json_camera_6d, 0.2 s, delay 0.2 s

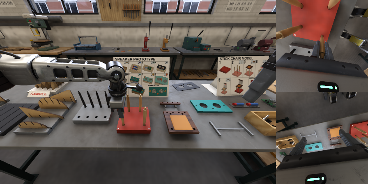R 313 9 205, 0 82 57, -100 0 0, 110. L -77 102 432, 0 82 58, 0 58 -82, 15. Base. Head 0 35. Camera 1285, 0 -82 -57
{"right": {"position": [0.313, 0.009, 0.205], "rotation": [0.000, 0.573, -0.820, -1.000, 0.000, 0.000], "gripper": 0.110}, "left": {"position": [-0.077, 0.102, 0.432], "rotation": [1.000, -0.002, -0.002, -0.001, 0.575, -0.818], "gripper": 0.015}, "base": [0.000, 0.000, 0.000], "head": [0.000, 0.610]}

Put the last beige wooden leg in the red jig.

{"right": {"position": [0.313, 0.009, 0.206], "rotation": [0.000, 0.573, -0.820, -1.000, 0.000, 0.000], "gripper": 0.110}, "left": {"position": [-0.077, 0.110, 0.438], "rotation": [1.000, 0.000, -0.002, -0.002, 0.577, -0.817], "gripper": 0.000}, "base": [0.000, 0.000, 0.000], "head": [-0.001, 0.610]}
